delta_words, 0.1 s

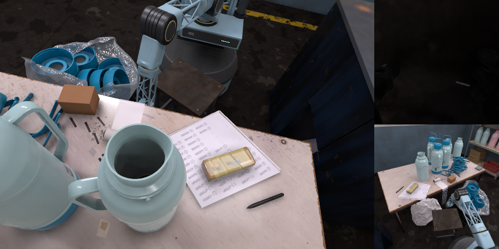R -116 1202 582, 0 100 0, -80 0 60, 110, tips 0 -67 176, 30 66 178, 0 66 178, -30 66 178. Camera 1237, 10 85 51, 99 -12 0

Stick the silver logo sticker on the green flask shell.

R right 1 near 1 cw 8t500501500i500500500m500500500r500500500
